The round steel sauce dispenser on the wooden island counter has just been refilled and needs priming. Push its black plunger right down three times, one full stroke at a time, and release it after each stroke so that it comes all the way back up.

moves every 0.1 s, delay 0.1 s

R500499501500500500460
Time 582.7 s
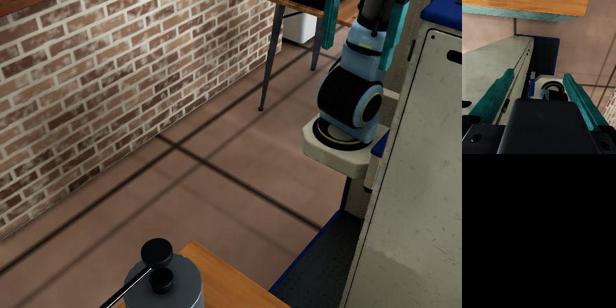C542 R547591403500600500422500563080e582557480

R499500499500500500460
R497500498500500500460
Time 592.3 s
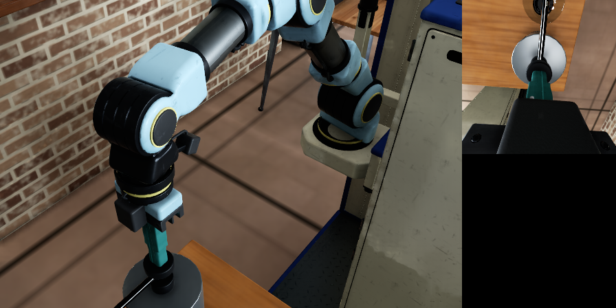C542 R477643351499600499422500563000e524578428

hold
R501510501
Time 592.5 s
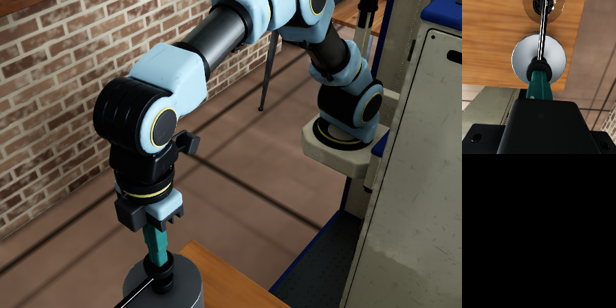C542 R477643351499600499422500563000e524578428

R501506501
R501500502
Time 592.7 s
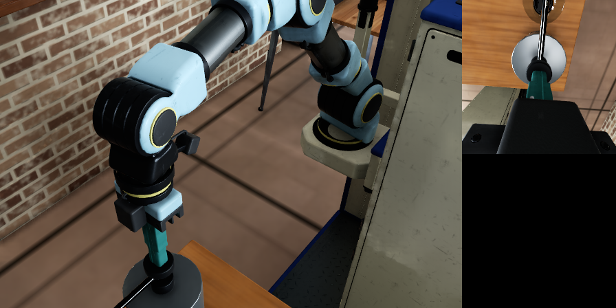C542 R477643351500600500422500563000e524578428

R501494502
R501489502
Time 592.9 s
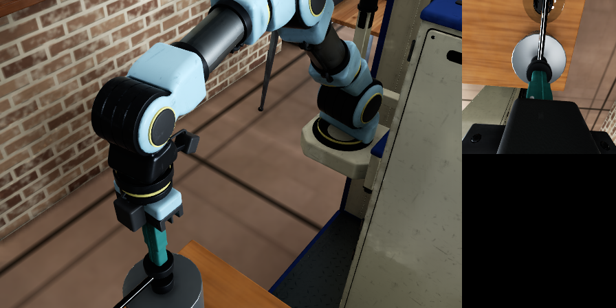C542 R477642351500600500422500563000e524578428

R501488501
R501487501
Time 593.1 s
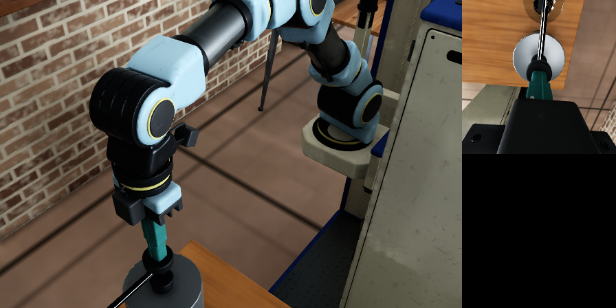C542 R477640352500600500422500563000e525578428

R501488501
R501490501
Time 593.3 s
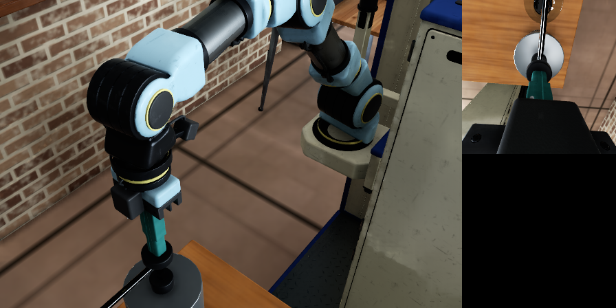C542 R477637352500600500422500563000e525578428

R500492501
R500495501
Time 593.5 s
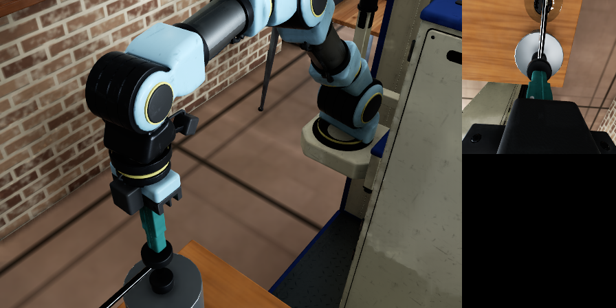C542 R477635352500600500422500563000e525578428

hold
hold
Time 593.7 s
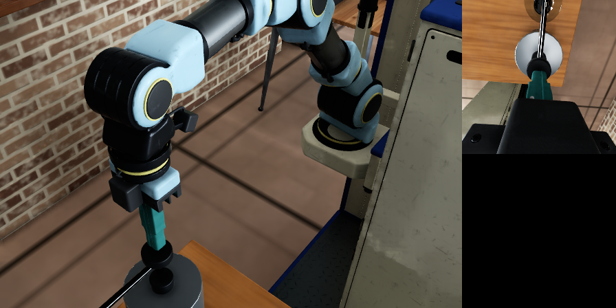C542 R477634352500600500422500563000e525578428

R501502501
R501505501
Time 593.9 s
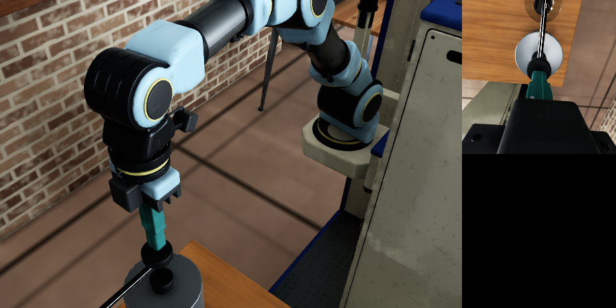C542 R477634352500600500422500563000e525578428

R500509501
R500511501
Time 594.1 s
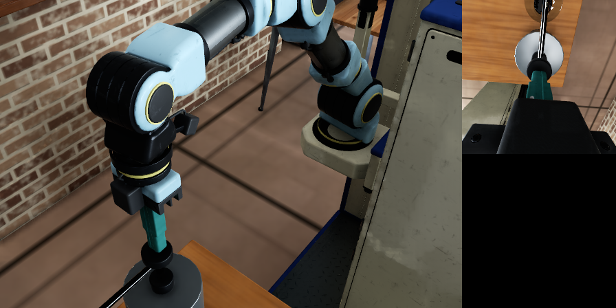C542 R477636352500600500422500563000e525578428

R500512501
R500513501
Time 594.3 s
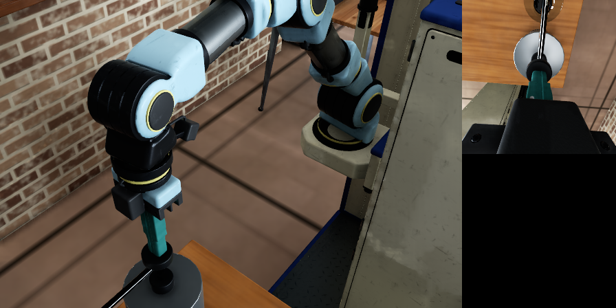C542 R477638352500600500422500563000e525578428

R500514501
R500513501
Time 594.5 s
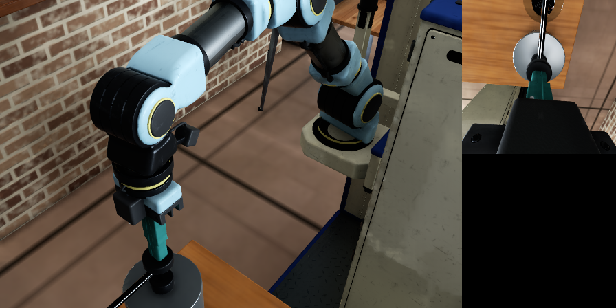C542 R477641352500600500422500563000e525578428

R500512501
R500511501
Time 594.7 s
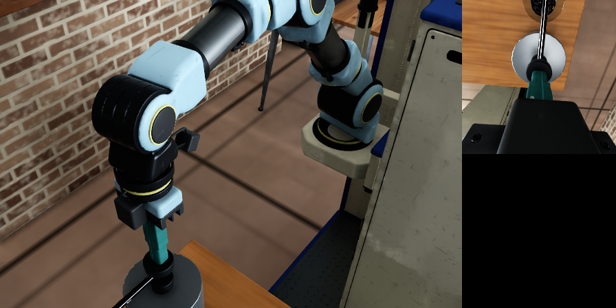C542 R477643352500600500422500563000e525578428

R500511501
R500513500
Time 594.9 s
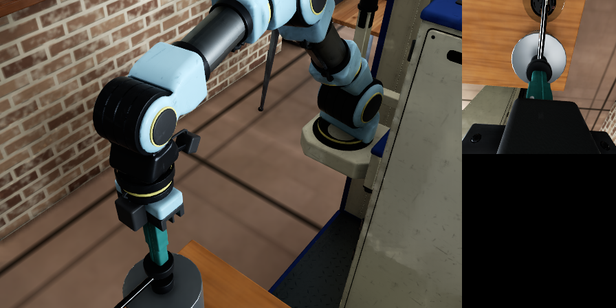C542 R477643352500600500422500563000e525578429

hold
hold
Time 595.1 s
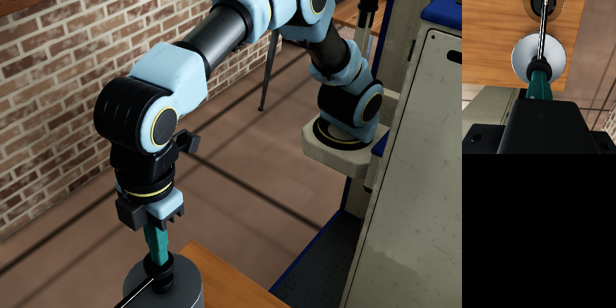C542 R477643352500600500422500563000e525577429

R500510500
R500506501
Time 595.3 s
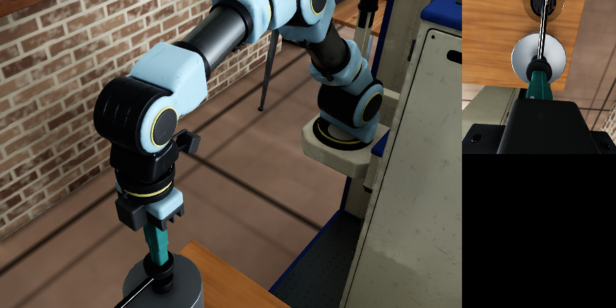C542 R477643352500600500422500563000e525578428

R500500501
R500494500
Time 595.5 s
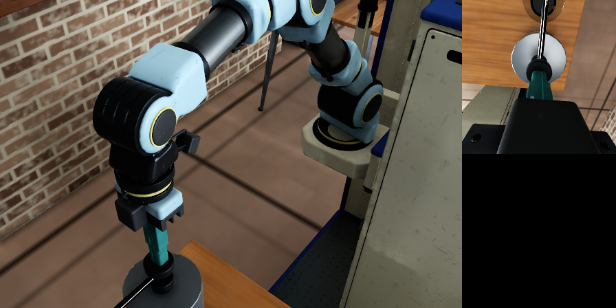C542 R477643352500600500422500563000e525578428

R500489500
R500486500
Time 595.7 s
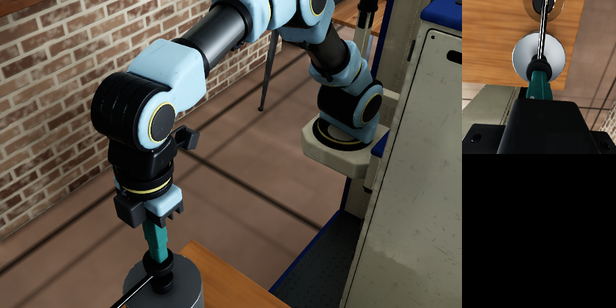C542 R477641352500600500422500563000e525578428

R500483500
R499481500500500500540
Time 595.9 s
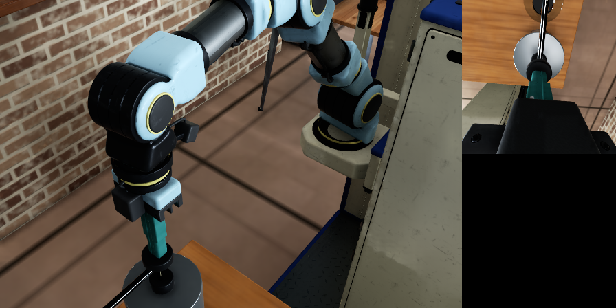C542 R477638352500600500422500563000e525578428

R500478500500500500540
R503475501500500500540
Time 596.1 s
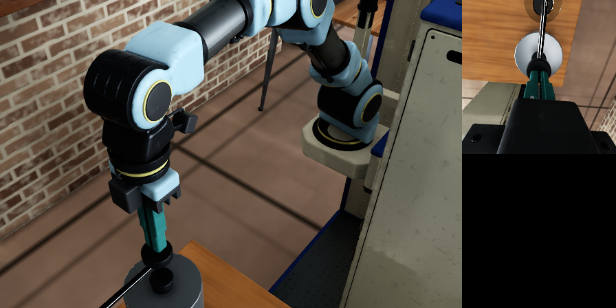C542 R477634352500600500422500563008e525578427

R507473504500500500540
R509472508500500500540
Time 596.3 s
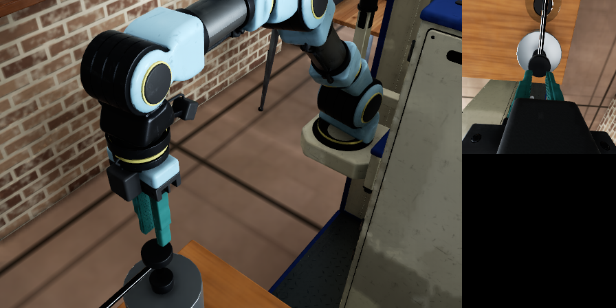C542 R478628352500600500422500563026e525578427

R513471512500500500540
R516472515500500500540
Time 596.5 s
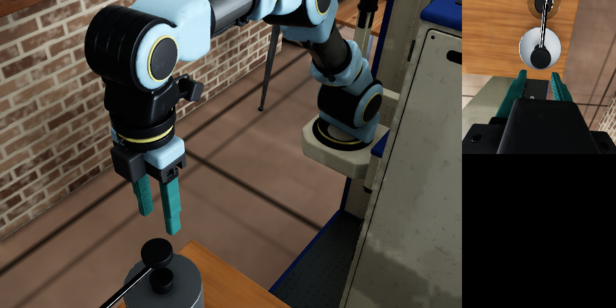C542 R480622354500600500422500563044e526577428

R521473518500500500532
R524476520
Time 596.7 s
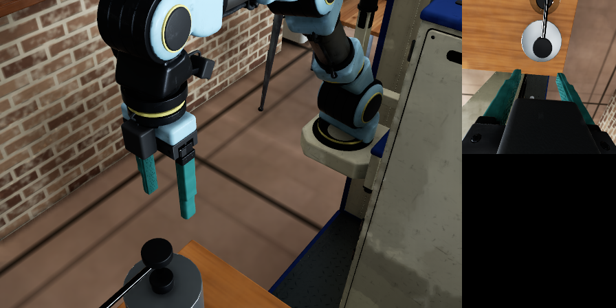C542 R483616357500600500422500563062e529574430

R525479521
R524483521
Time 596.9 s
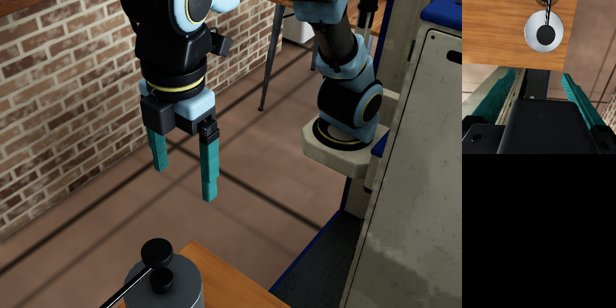C542 R489612361500600500422500563079e533570435

R522487520
R520491517
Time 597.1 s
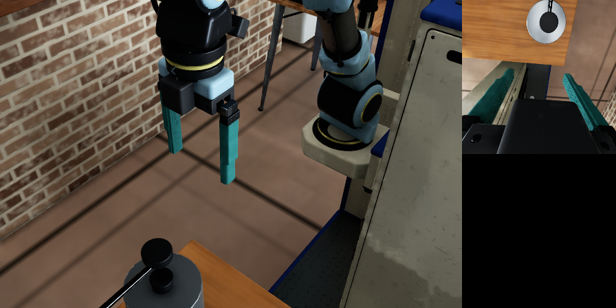C542 R494608366500600500422500563080e538567440

R515495513
R510497509
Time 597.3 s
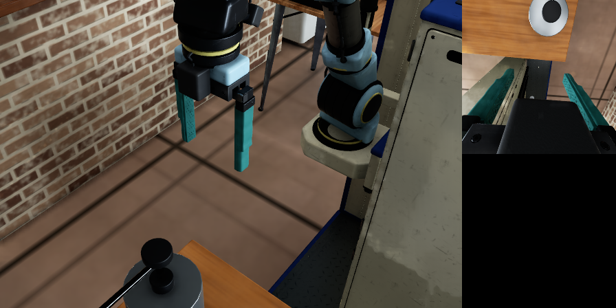C542 R498607369500600500422500563080e542564444

hold
R502499501
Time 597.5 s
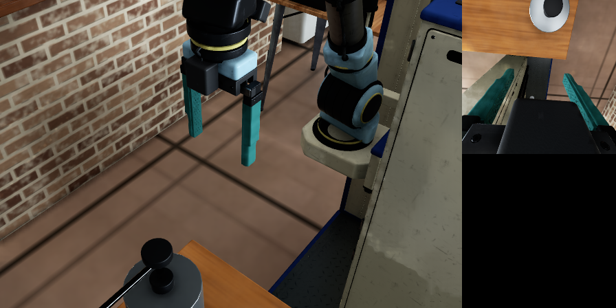C542 R500606371500600500422500563080e544563446

hold
hold
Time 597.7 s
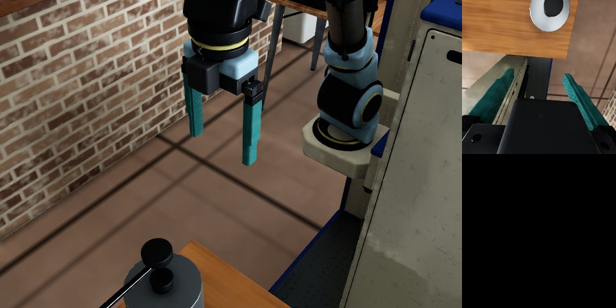C542 R500606370500600500422500563080e544563446

R500499501
hold
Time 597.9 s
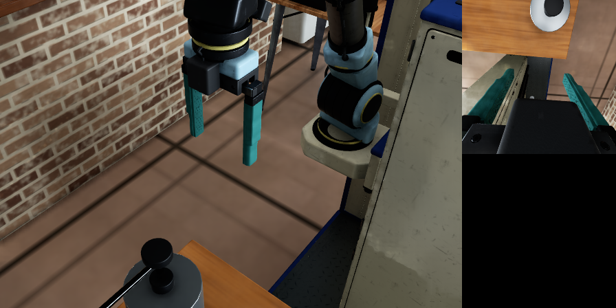C542 R500606370500600500422500563080e544563446

hold
hold
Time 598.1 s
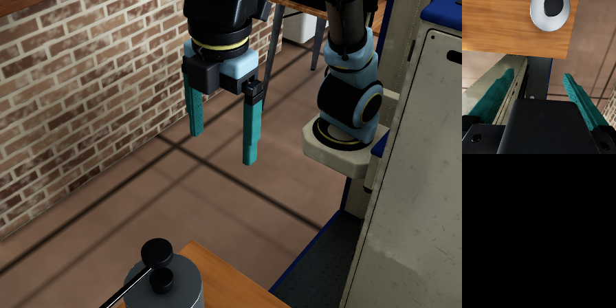C542 R500606371500600500422500563080e544563446

hold
hold
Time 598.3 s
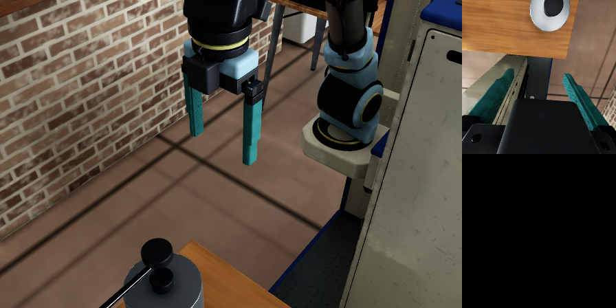C542 R500606371500600500422500563080e544563446

hold
hold
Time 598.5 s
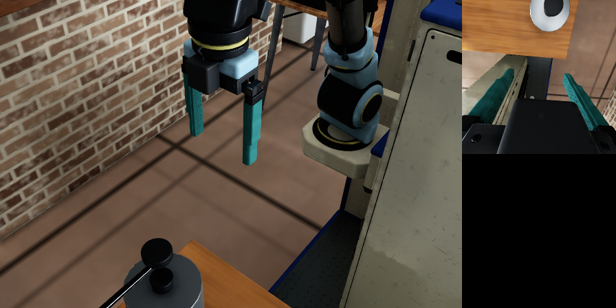C542 R500606371500600500422500563080e544563446

hold
hold
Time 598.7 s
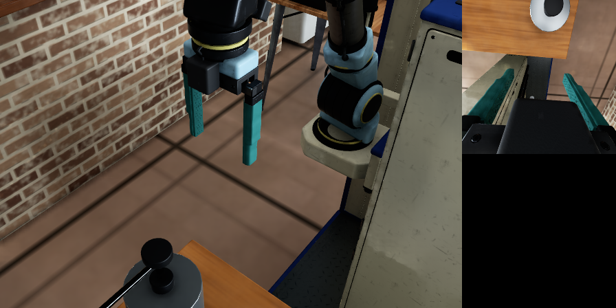C542 R500606371500600500422500563080e544563446

hold
hold
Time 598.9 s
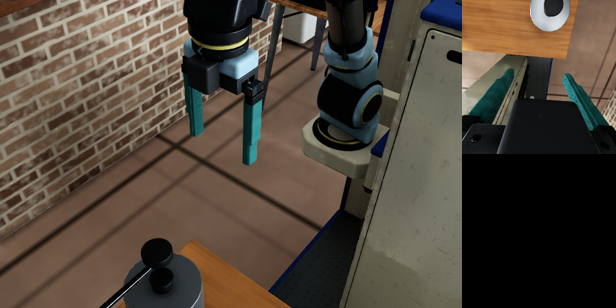C542 R500606371500600500422500563080e544563446

done
